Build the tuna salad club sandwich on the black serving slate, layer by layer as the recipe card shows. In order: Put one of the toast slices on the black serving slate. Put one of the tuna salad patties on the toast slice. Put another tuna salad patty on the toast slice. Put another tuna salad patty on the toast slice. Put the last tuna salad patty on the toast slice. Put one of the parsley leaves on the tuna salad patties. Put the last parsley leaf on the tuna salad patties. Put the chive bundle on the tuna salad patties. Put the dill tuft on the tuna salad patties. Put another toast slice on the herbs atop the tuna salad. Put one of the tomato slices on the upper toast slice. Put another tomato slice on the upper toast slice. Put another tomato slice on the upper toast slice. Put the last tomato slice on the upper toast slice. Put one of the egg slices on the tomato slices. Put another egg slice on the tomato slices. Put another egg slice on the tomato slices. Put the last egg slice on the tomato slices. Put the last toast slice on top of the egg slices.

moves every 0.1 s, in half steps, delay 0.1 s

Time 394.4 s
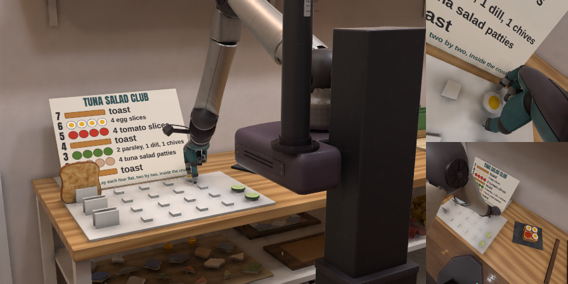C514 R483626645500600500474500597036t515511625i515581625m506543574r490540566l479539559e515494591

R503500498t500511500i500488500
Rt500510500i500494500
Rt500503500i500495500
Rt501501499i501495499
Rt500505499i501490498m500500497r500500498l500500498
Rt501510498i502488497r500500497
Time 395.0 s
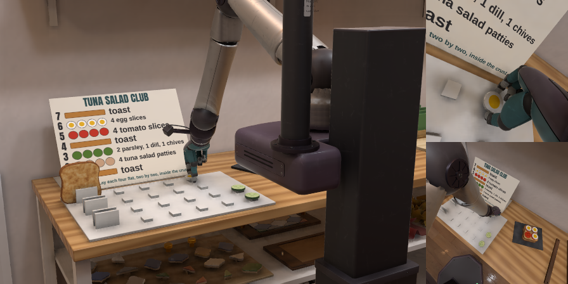C514 R483626645500600500474500597023t515520625i515572626m506543574r490540566l479539559e516494591

Rm500500497r500500497l501500497
Rt501513498i501488498m500500497r500500497
Rm500500497r500500497l501501498
Rm500500497r500500497l500500498
hold
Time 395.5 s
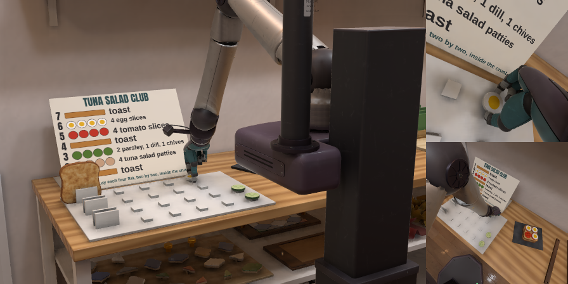C514 R483626645500600500474500597022t515520625i515570626m506543569r490540561l479540555e516494591

Rm500500497r500501497l500500498
hold
R504486500m500500497r500501498l500501498
R504464500
R520444509500502500500m500501498r499501498l500501499
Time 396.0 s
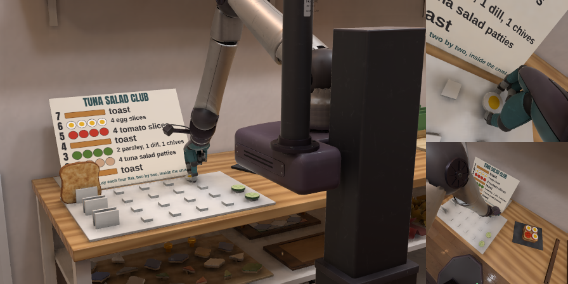C514 R484626645500600500474500597022t515520625i515570626m506543565r490541558l479540552e516493591

R548432525500504500500
R580438543500506500500
R609450556500508500500
R619462561500508500500
R620468563500508500500
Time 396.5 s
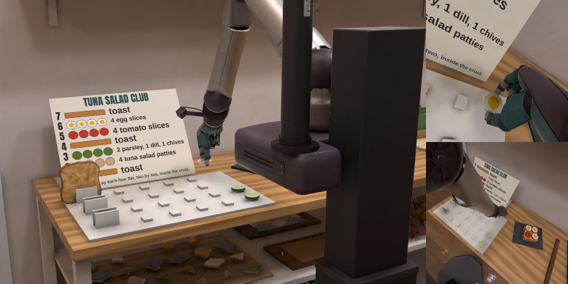C514 R496614652500600500478500597022t515520625i515569626m506544563r490542556l478541552e523484589

R617470562500508500500
R617474562500510500500
R618476564500510500500
R617476565500510500500
R618476564500508500500
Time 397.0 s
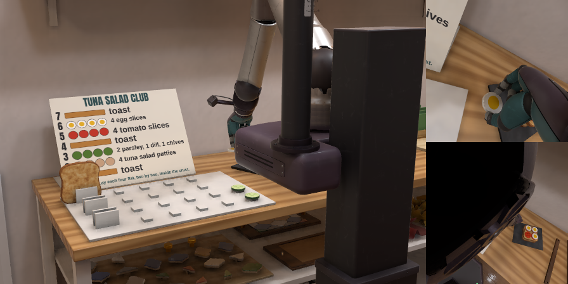C514 R523608667500600500485500599022t515520625i515569626m506544563r490542556l478541552e543482594

R619480561500508500500
R620484558500508500500
R612488558500508500500
R597496551500508500500
R573506540
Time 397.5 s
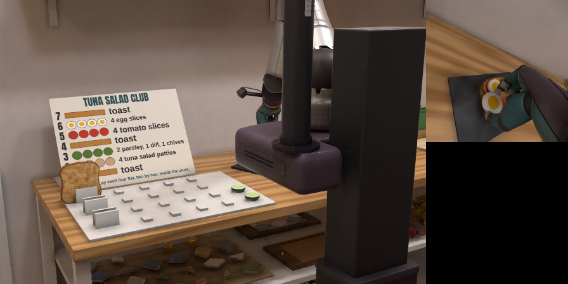C514 R544605678500600500490500599022t515520625i515569626m506544563r490542556l478541552e555483597

R548510525
R524508513503502501500
hold
hold
hold
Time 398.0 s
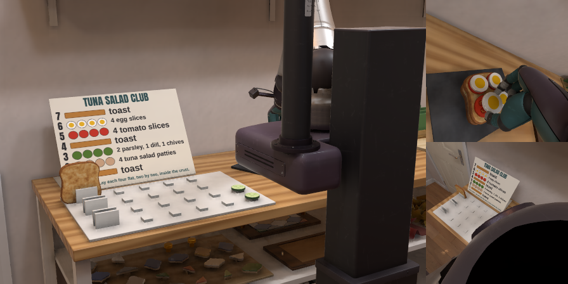C514 R552607683500600500492500600022t515520625i515569626m506544563r490542556l478541552e561487599

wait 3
R498498497
hold
R498498497
hold
hold
R501514497
R501528497499500498500
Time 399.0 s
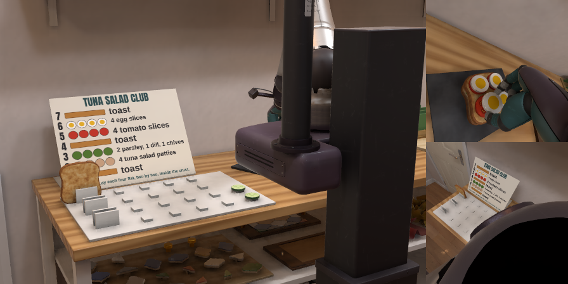C514 R552607683500600500492500600022t515520625i515569626m506544563r490542556l478541552e561487600

R502536499
R502532499
R503520498
R502510496
hold
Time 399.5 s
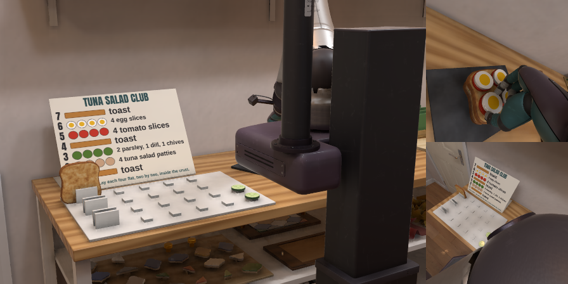C514 R552613683501600500492500600022t515520625i515569626m506544563r490542556l478541552e562490602

hold
R502496499501498502500t500509498i501491498r500501500l500500499
Rt500503500i500497500l500501500
R502492499t500499500i500501500r500499500l500500501
R499486498t500497500i500503500r500499500l500500501
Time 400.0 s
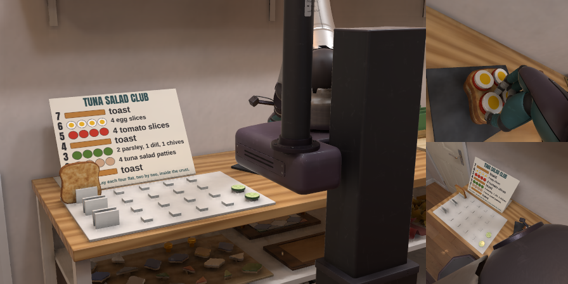C514 R552613683500600500491500600023t515519625i515570626m506544563r490542556l478542551e563491602

R499472498t500495500i500505500
R501456497i500507500m500499505r500500502l501498503
R502444496t500499500i500504500m500500506r500499506l501499503
R504440495t500502500m500500506l501499505
R502454496m500500506
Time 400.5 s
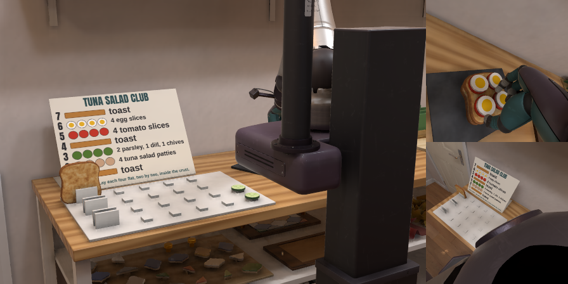C514 R552606683500600500491500600031t515515625i515577626m506544568r490541561l478540555e562487600

Rr500500502l501499503
Rm500500503r500500502l500500502
Rr500500502
Rm500500501r500500502l500500501
Rr500500502
Rt500498500i500503499m500500501
Rt500486501i501517498m499502508r500500506l501499501
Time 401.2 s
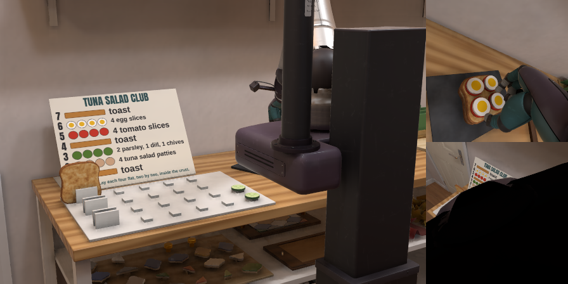C514 R552602683500600500491500600029t515517625i515577626m506543574r490540566l478539559e561483597

Rt499468496i503532493m498525534r499507527l501498514
Rt500458487i505539487m498565538r495545547l497520540
Rt499463482i505533485m499579521r495576535l492562538
Rt500479485i504521488m500555500r496574510l489584506
Rt500491492m500524494r502545491l493561484
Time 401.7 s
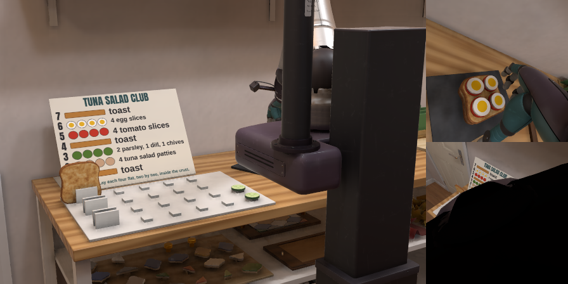C514 R552602683500600500491500600096t515472614i519620613m504604617r483583616l475562602e561483597

Rm500509495r503519491l500523485
Rm500505497r503508495l501507492
R491496489499504503500t500504504i500494505m500496504r502496504l502498502
R472494477499510505500m500496504r501495504
R447488459499516510500t500504504i500494505m500495504r500495504
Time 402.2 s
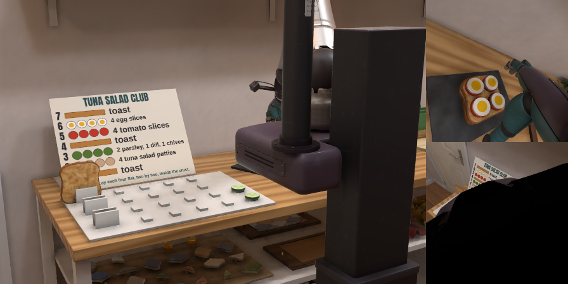C514 R552601682499600500492500600096t515466609i521627610m504627611r487626608l470621588e560482597

R424482441499522514500t500504503m500497502
R407476428500526516500t501506503i500496502m500498501r500499501
R397476420501530518500t500501500i500499500m500499501
R389478418501530518500t500503502i500497502e411462449
R385482418502530520500t500510506i499493504m500496502e412468448
